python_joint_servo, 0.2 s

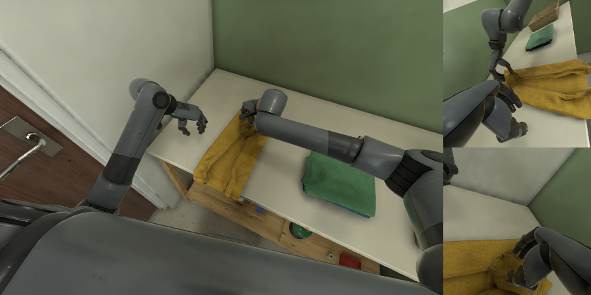R joints 56 39 -74 97 34 -54 57, 611 2 853, 1 0 -100, 91 42 1, 35, tips 17 21 124, 26 72 125, 6 73 125, -15 73 121. L joints 6 25 -4 122 52 -92 -31, 489 195 892, 0 0 -100, -50 86 0, 30, tips 17 -23 123, 26 -70 125, 6 -70 125, -15 -70 121. Torso joints 660. Base. Head 11 57. Camera 119 14 1401, 53 11 -84, 20 -98 0
right.servo_j([0.975, 0.683, -1.290, 1.687, 0.595, -0.951, 0.990])
right.gripper.move(0.035)
right.move_thumb(0.017, 0.021, 0.124)
right.move_index(0.026, 0.072, 0.125)
right.move_middle(0.006, 0.073, 0.125)
right.move_ring(-0.015, 0.073, 0.121)
left.servo_j([0.106, 0.436, -0.077, 2.131, 0.915, -1.600, -0.548])
left.gripper.move(0.030)
left.move_thumb(0.017, -0.023, 0.123)
left.move_index(0.026, -0.070, 0.125)
left.move_middle(0.006, -0.070, 0.125)
left.move_ring(-0.015, -0.070, 0.121)
torso.move(0.660)
base.move(0.000, 0.000, 0.000)
head.move(0.200, 1.002)

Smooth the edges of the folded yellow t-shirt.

right.servo_j([0.943, 0.704, -1.302, 1.740, 0.532, -1.002, 1.094])
right.gripper.move(0.036)
right.move_index(0.026, 0.073, 0.125)
left.servo_j([0.108, 0.436, -0.076, 2.130, 0.917, -1.601, -0.548])
left.gripper.move(0.031)
left.move_thumb(0.017, -0.023, 0.124)
left.move_index(0.025, -0.070, 0.125)
left.move_ring(-0.015, -0.071, 0.121)
torso.move(0.659)
